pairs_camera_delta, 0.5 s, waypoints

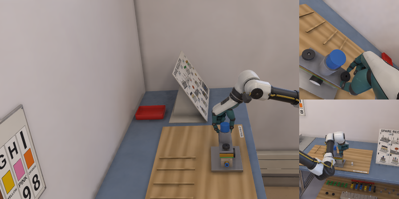R 295 121 1345, 12 92 38, -98 5 19, 18, tips 19 22 125, 15 66 125, 7 43 75, -10 40 66, -21 39 59. Base. Camera 776, -12 -92 -39

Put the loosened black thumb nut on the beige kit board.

position x=+3 y=+2 z=-9 rotation rx=+0.1 ry=-0.2 rz=+0.2 grip=+4 thumb thumb_x=-4 thumb_y=-1 thumb_z=-1 index index_x=+0 index_y=+7 index_z=+0 middle middle_x=+0 middle_y=+0 middle_z=+0 ring ring_x=+0 ring_y=+0 ring_z=-1 little little_x=+0 little_y=+0 little_z=-1 | base forward=+0 left=+0 turn_left=+0.0
